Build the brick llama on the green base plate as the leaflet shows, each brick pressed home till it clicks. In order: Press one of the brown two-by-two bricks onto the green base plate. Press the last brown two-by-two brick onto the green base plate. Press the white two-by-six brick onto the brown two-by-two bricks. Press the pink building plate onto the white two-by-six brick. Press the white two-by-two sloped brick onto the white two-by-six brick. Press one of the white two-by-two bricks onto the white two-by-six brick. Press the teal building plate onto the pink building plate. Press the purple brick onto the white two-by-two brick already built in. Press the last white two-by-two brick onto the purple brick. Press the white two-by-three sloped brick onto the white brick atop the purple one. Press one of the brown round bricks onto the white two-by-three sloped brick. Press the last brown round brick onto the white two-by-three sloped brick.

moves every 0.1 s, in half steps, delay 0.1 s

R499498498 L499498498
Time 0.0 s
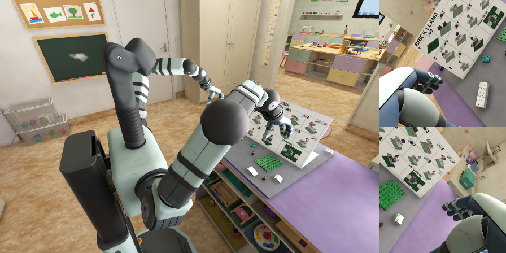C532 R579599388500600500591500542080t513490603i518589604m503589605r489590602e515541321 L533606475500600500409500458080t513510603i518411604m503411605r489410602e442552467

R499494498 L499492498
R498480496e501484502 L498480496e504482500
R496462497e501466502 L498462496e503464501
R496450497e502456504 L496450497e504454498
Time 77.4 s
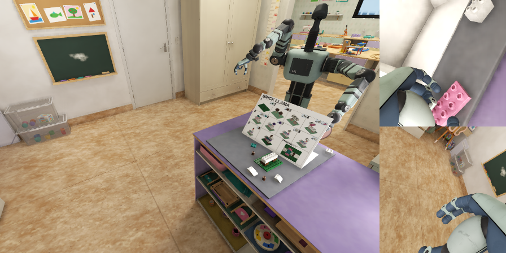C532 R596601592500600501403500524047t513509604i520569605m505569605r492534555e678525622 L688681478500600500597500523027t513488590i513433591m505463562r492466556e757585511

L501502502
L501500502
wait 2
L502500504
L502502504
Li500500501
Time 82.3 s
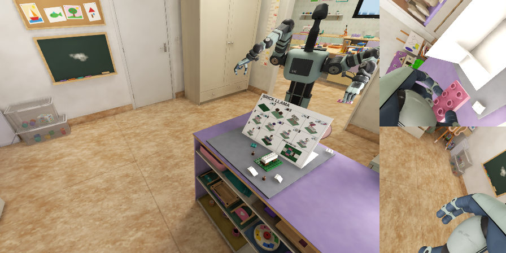C532 R596601592500600501403500524047t513509604i520569605m505569605r492534555e678525622 L715609476499600500572500569016t514481590i514441591m506462553r492464546e792550527

L522454505500482500500
L516470505500488500500
L506486504499494498500
hold
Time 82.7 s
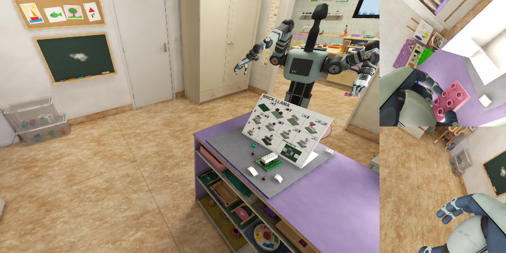C532 R596601592500600501403500524047t513509604i520569605m505569605r492534555e678525622 L719600476499600500564500577016t514481590i514441591m506462553r492464546e793546531

hold
hold
hold
hold
L501498506
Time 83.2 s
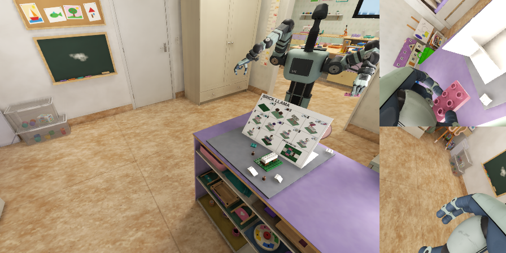C532 R596601592500600501403500524047t513509604i520569605m505569605r492534555e678525622 L719600476500600500563500577016t514481590i514441591m506462553r492464546e793545531

hold
hold
hold
B500501498
B500505492
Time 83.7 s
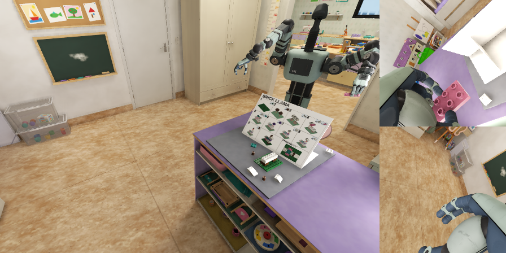C532 R596601592500600501403500525047t513509604i520569605m505569605r492534555e678525622 L719600477500600500564500577016t514481590i514441591m506462553r492464546e793545531

B501510482
B502515472
B502520464
B502526455
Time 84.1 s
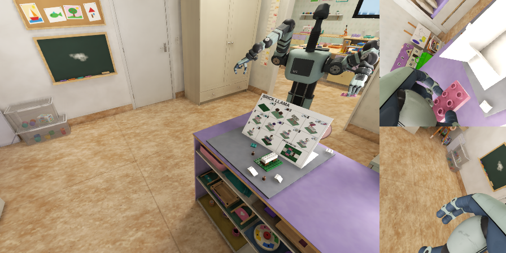C532 R596601598500600500405500531047t513509604i520569605m505569605r492534555e680525622 L712600475500600500568500573016t514481590i514441591m506462553r492464546e790545525

B503530448
B504533441
B505536435
B506540428
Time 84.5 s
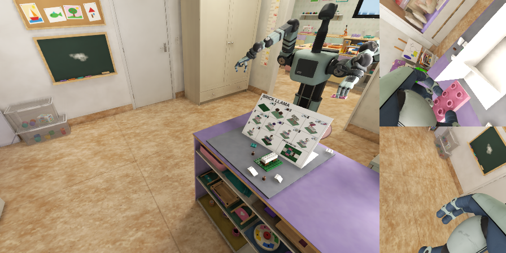C532 R601601611500600501411500546047t513509604i520569605m505569605r492534555e687525622 L695600471500600500579500561016t514481590i514441591m506462553r492464546e781545509

B506542424
B506543421
B506544420
B507546418
